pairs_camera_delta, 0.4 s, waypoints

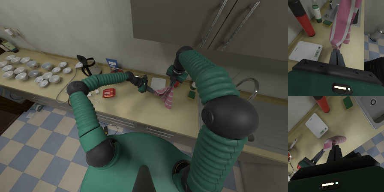R 195 -80 666, 5 40 92, 76 58 -29, 2. L 77 -38 827, 71 39 59, -15 90 -41, 2. Base. Camera 913, 0 -52 -86

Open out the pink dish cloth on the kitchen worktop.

R: position x=+18 y=-13 z=+21 rotation rx=+3.5 ry=-6.4 rz=-24.6 grip=-1 | L: position x=-19 y=-45 z=-18 rotation rx=+7.8 ry=-7.8 rz=+5.1 grip=-1 | base forward=+0 left=+0 turn_left=+0.0
